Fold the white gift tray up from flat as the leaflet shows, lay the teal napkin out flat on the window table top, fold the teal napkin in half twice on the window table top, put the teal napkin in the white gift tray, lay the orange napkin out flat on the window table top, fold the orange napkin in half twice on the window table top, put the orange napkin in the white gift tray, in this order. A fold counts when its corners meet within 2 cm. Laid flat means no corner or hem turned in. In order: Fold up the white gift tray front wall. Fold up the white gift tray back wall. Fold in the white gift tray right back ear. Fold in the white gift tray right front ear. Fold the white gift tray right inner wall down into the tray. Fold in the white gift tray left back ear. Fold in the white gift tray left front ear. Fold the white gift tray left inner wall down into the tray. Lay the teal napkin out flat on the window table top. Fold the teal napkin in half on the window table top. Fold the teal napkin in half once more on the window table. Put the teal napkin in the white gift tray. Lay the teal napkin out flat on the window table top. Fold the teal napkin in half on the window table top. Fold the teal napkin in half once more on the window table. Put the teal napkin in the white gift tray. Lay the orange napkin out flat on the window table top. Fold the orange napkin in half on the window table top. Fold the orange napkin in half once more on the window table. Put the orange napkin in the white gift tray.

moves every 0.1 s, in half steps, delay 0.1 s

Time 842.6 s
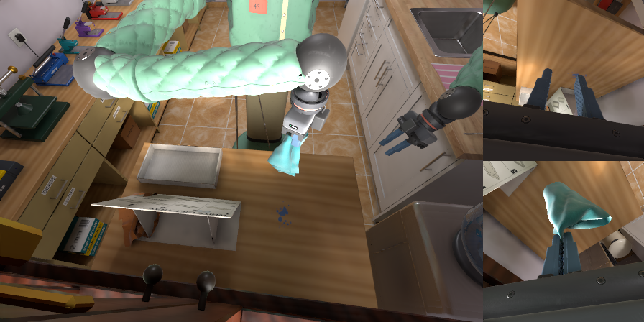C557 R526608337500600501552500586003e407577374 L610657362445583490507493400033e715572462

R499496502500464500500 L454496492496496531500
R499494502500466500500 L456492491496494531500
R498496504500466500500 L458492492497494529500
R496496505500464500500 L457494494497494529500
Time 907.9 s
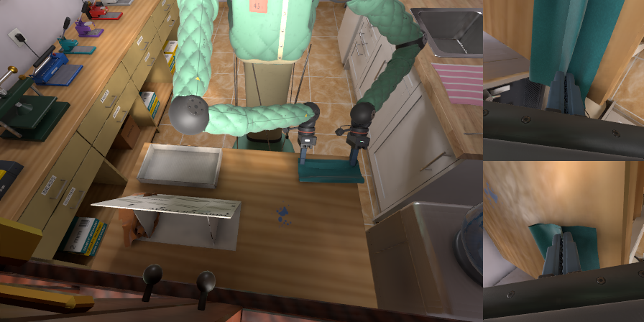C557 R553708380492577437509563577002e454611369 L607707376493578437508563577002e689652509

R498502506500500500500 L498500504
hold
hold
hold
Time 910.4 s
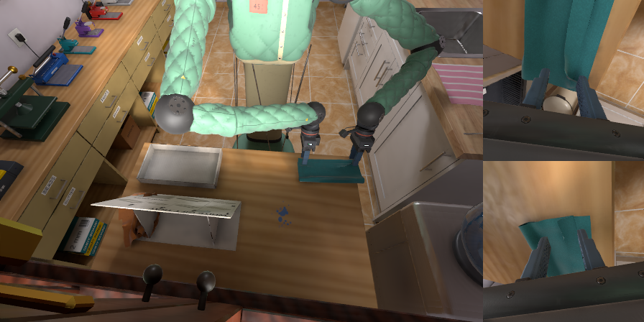C557 R555703382495594467511533594039e444609369 L607703377496594467510534594039e695647490

R503494499529500497500e481500503 L499494497531500498500
R503492499529500497506 L499492497529500497507
R503492497530500495500 L499492497529500497500
R503492497532500496506 L498494499532500496505
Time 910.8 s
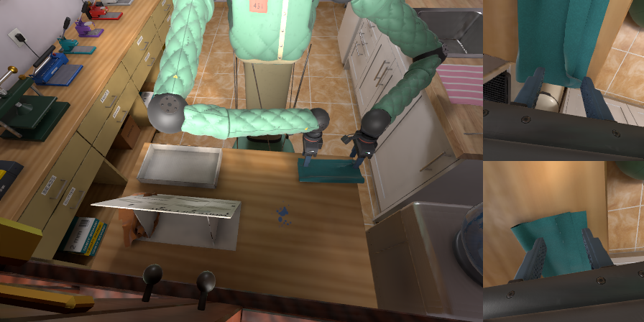C557 R556702381498599488511512599051e439609370 L607703377499599488511512599052e694649478

R503492499529500497500 L498490499529500497500
R502492501526500495503 L498490499527502496503e483514446
R502494501520500497500 L497492501520500497500e492504451
R500494500516500498500 L500494500514500497500e497496460
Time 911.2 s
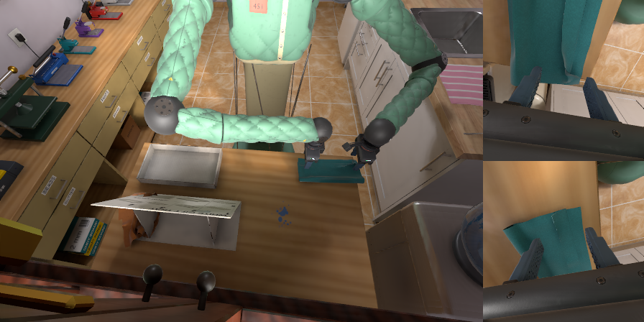C557 R556701380501600509512491599060e435612371 L607701376501600510512490599060e690652467

L499494502509500499500
L499494502
hold
hold
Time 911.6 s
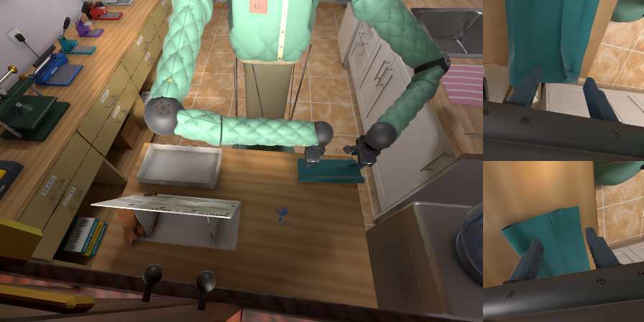C557 R557701380501599514511486598060e435613372 L607701376502599515511485598060e690651462

R497522512e510512502 L482518517
R496544520 L467538528
R497542518 L473538524
R498526510 L489524511
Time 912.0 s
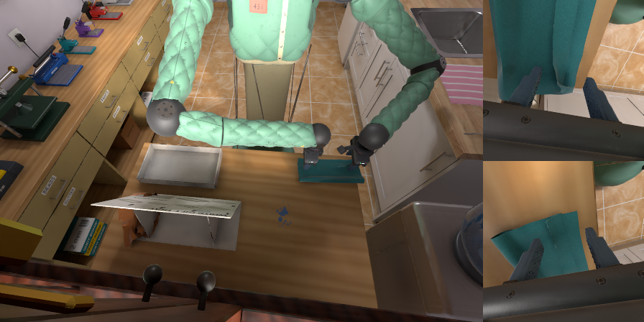C557 R557707383501599514511486598060e435615372 L603707379501599515511485598060e689654463

R499510508 L499510508
R500502511 L502502512
R501498513 L501498513
R501496513 L498496514
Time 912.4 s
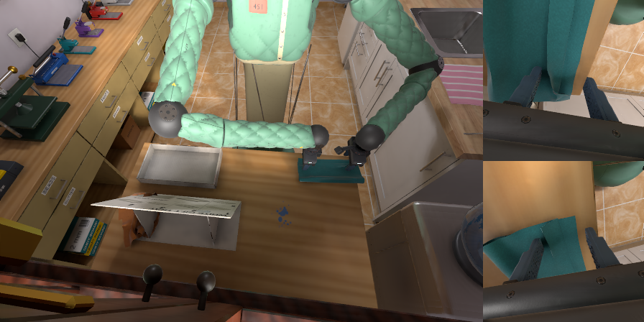C557 R557709384501599514511486598060e436618373 L603709381502599515511485598060e688655465

R500492511 L499490513
R500488511 L500486511
R499486513 L499486513
R500488517 L500488517
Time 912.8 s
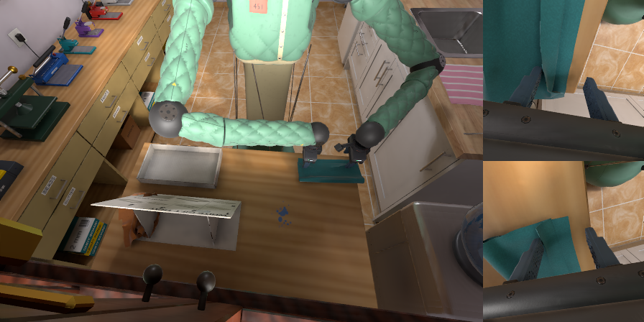C557 R557708386501599514511486598060e436618373 L603708383502599515511485598060e689653467

R500490522 L500490522
R501494524 L501492524
R503498529 L501496529
R504502534 L502500533
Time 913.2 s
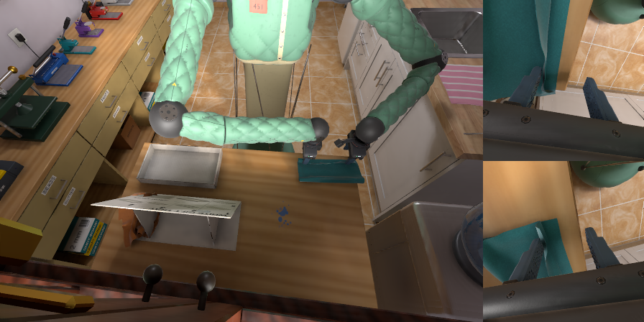C557 R557707390501599514512486598060e436618373 L604706387502599515511485598060e691651469

R502502533e513506499 L504500534
R502498527 L503498529
R500488515 L500488517
R498478506 L500476506e506488491
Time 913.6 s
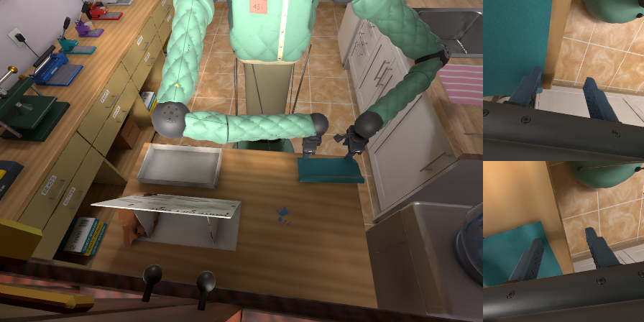C557 R558707396501599514511486598060e437619373 L604707393502599515511485598060e694648473

R497464492 L500464494
R496452483 L505454483
R496446477 L507448477
R495446476 L510444476
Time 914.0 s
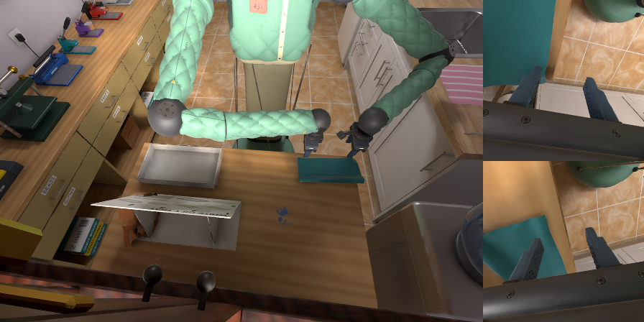C557 R558699394502599514511486598060e436615372 L605699391502599515511485598060e695645471

R496454479 L509450478
R496462483 L508460481
R497478492 L504478491
hold
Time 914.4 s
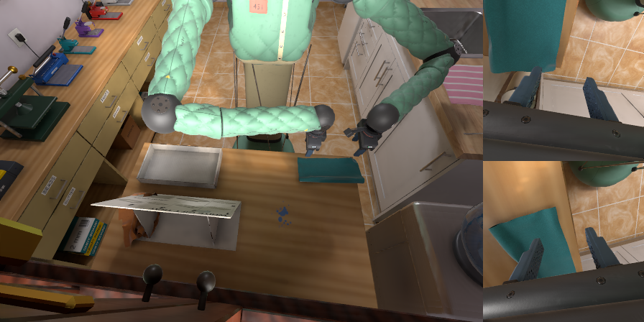C557 R557691389501599514511486598060e434609371 L607690386501599515511485598060e696643467

hold
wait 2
L496496500
L494496498 B498502500
L493498497 B497503500
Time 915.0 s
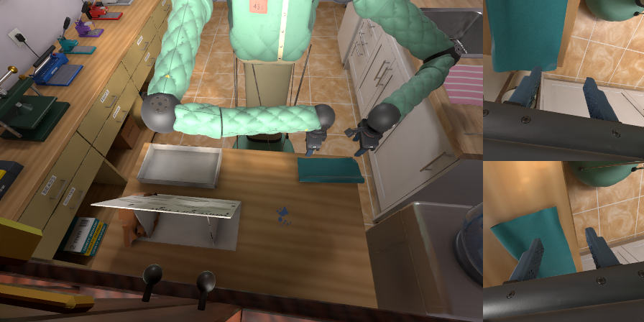C557 R557690389501599514511486598060e434609371 L607689386502599515511485598060e696643466

R500496504 L494498498 B496503500
L491496496 B495503500
L488496493 B495504500
L485496490 B494505500
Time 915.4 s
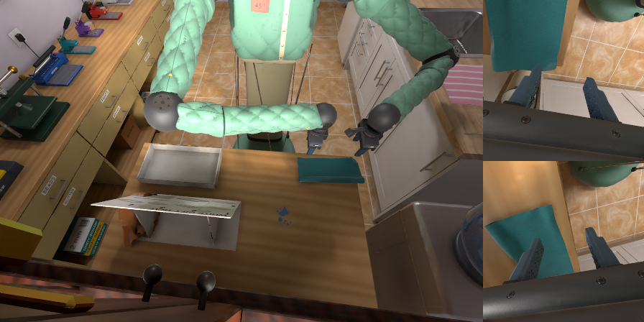C557 R559690391501599514511486598060e436609372 L607689386502599515511485598060e697644466

L484498487 B493506500
L486498488 B492507500
L486498488 B491507500
L482498486 B490508500
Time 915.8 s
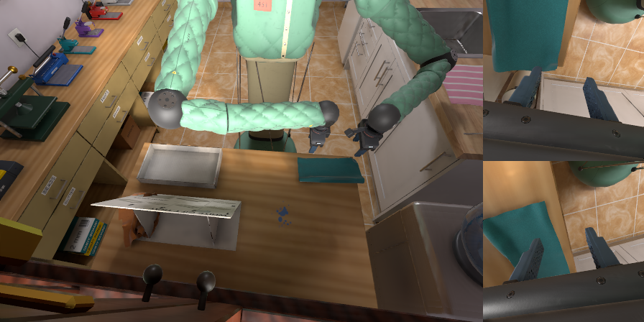C557 R562690394501599514511486598060e439609375 L607690385502599515511485598060e696648465

L478496485 B490508500
L477496482 B489509500
L476496484 B489509500
L477496482 B488510500
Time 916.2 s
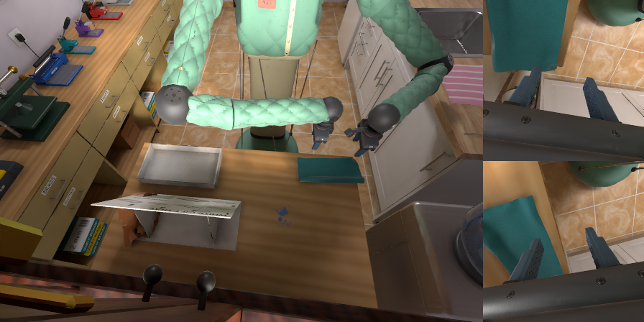C557 R566690398501599514511486598060e443609379 L607690386502599515511485598060e696653465

L478496480 B488510500
L475498481 B487510499
L476498479 B487510500
L474496479 B487511500
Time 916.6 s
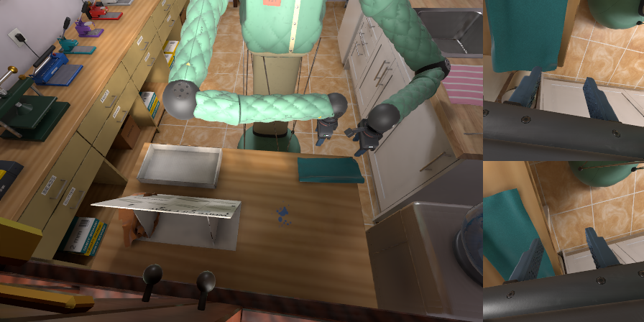C557 R571690403501599514512486598060e447609384 L607690386502599515512485598060e696657464

L474496479 B487511500
L474498479 B486511500
L474498479 B487511500
L474496479 B487511500
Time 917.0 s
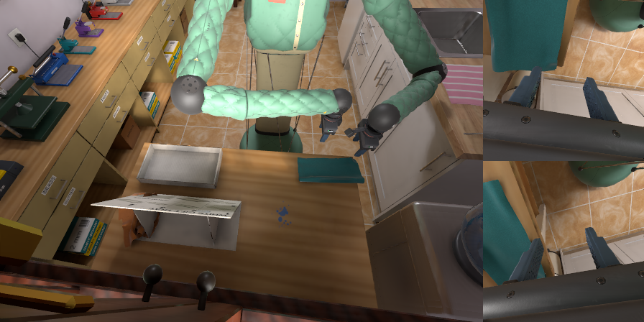C557 R576690408501599514512486598060e453609388 L607690386502599515511485598060e695661463

L474496479 B487510500
L474496479 B487510500
L474496479 B487511499
L475498481 B487511499
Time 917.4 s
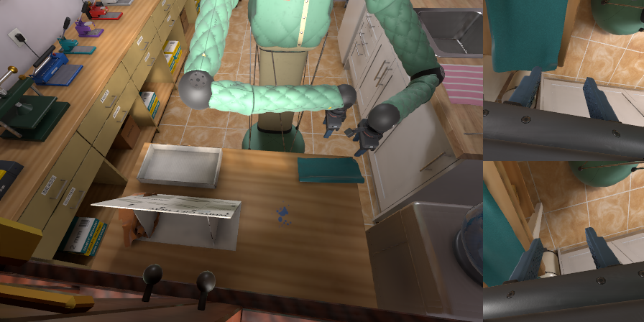C557 R581690413501599514512486598060e458609393 L607689386502599515511485598060e695665463

L477496482 B487510500
L475496481 B488510500
L477496482 B489509500
L477498482 B489509500
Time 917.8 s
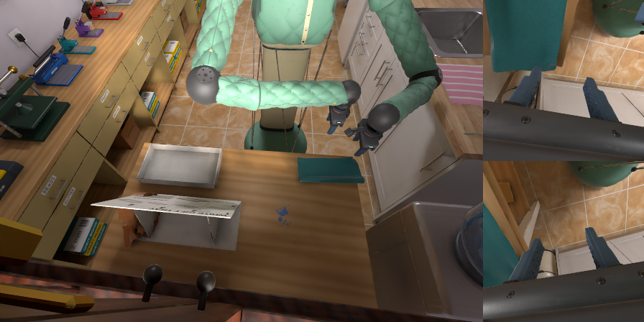C557 R586690417501599514512486598060e463609398 L607689386502599515512485598060e694667462

L478498485 B489508500
L482496486 B490508500
L484496487 B491507500
L486498488 B492506500
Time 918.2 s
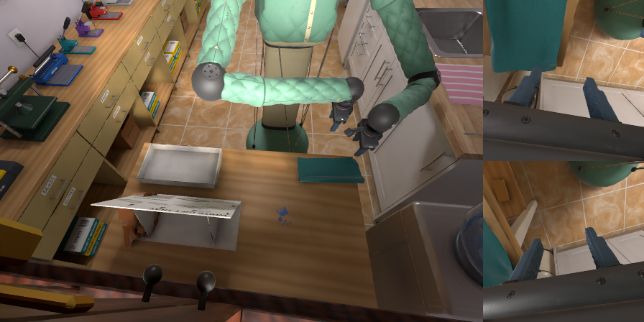C557 R590690421501599514512486598060e467609403 L607689386502599515512485598060e694669462

L485498490 B493506500
L487496490 B494506500
L489496491 B494505500
L490496494 B495504500
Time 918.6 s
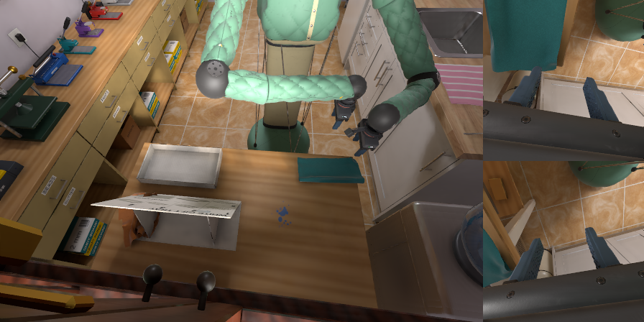C557 R593690424501599514512486598060e470609405 L607690386502599515512485598060e694670462

L490496498 B496503500
L492496499 B497502500
hold
hold
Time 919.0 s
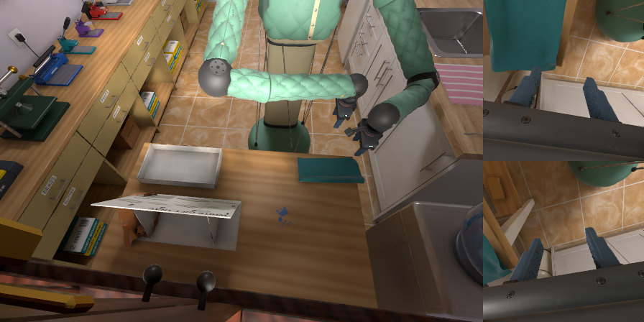C557 R594690425501599514512486598060e472609407 L607689386502599515512485598060e694670462

L498498499
hold
hold
hold
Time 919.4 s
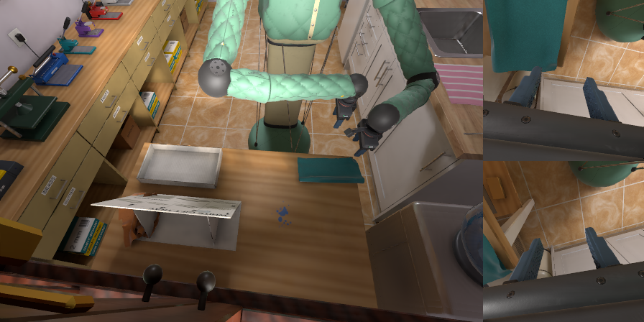C557 R594690425501599514512486598060e472609407 L607690386502599515512485598060e694670462

R502498501494500500503 L503496499498506506503e518480492
R506502496487500501497 L506496491495512511497e541460489
R511504494480500503500 L510496485491518518500e553448491
R513506490475500503492 L512498481489524521492e556448499
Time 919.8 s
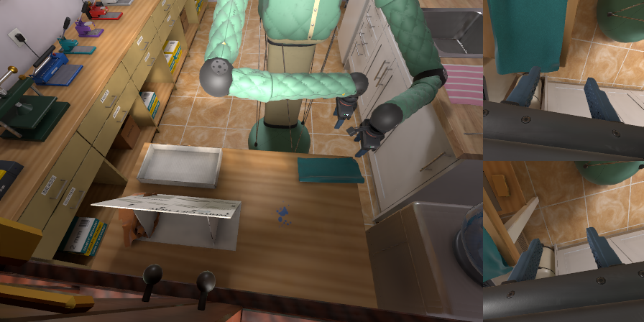C557 R595691424501600508512492599059e473608406 L608690384497599513518488598063e698666461

R513504488473500504500 L513496484490526524500
R513504488473500504500 L514496482489526526500
R513504490473500504500 L512496481489526526500
R513502490473500502497 L511498483490524524496
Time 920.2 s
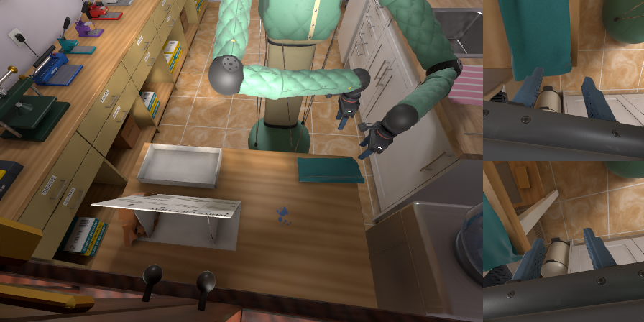C557 R599693422498599488512512599055e480605405 L611690380481598507538500593055e709658464

R515504489473500502507 L512496481488524523500
R515504489471500503500 L514496482488526525500
R515504489471500503500 L515494480488526525500
R513504488473500504496 L515494480490526524497
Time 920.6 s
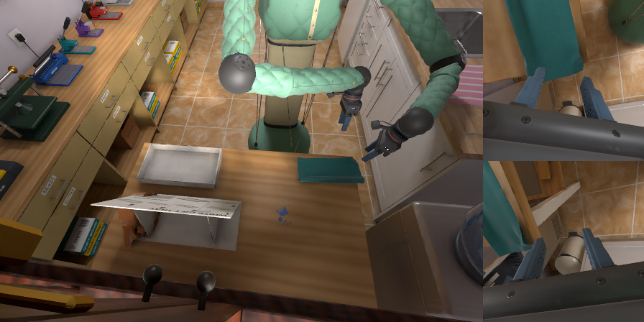C557 R602694419496595469511532594052e489604403 L614689375465594505553516583051e713656469

R513504488473500504500e549492496 L511496483490526524500
R513504488473500502495 L513496484488524523500e503500508
R515502491473500502500 L513496484488524523500
R514502493473500504500 L513496484488524525497
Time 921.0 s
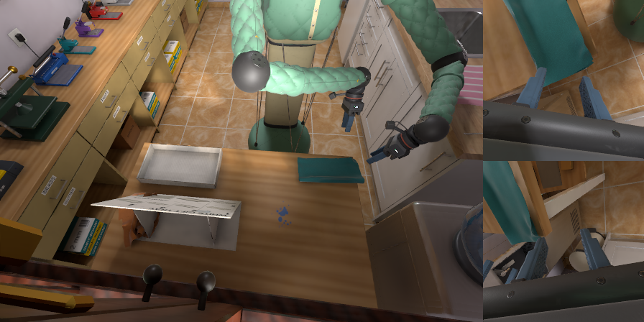C557 R606696416494587451511550586047e499602403 L618689371450586506563532570048e716655472

R513506490473500504500 L509508484485520526507
R512508487473500504500 L506516485482514527500
R509512484473500504500 L505522489482512527500
R508514486473500504497 L505522489480512529500
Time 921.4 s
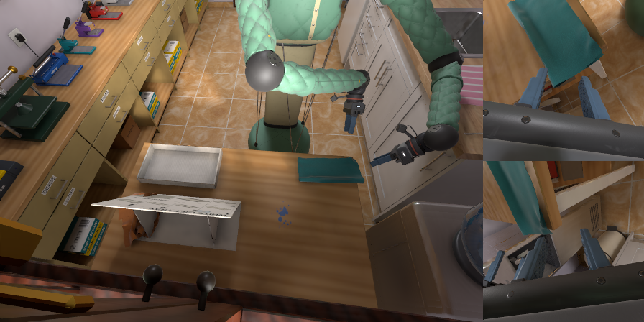C557 R609698413491575434509567574047e509602403 L620692367434575504564552557045e715658476

R508514486473500502507 L505524487480514529500
R506514485473500502500e532530511 L506522490481514527503
R506516485473500504500e519550516 L506520490481512527500
R506516485473500504500e511562520 L506520491482512529494
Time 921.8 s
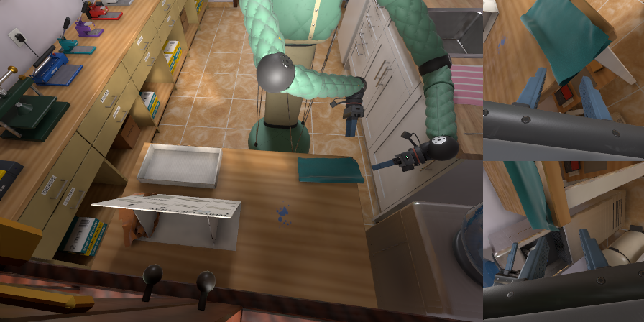C557 R611702409490560421507580560044e517606405 L621697365420560502556572541048e711665482

R507516488471498503500e511564522 L506520490482512529500
R509516489471498501497e513564522 L508520490480512529500
R510512487473500502507e513560522 L507518492481512527500
R510514487473500504500e514560525 L507522492481514527500
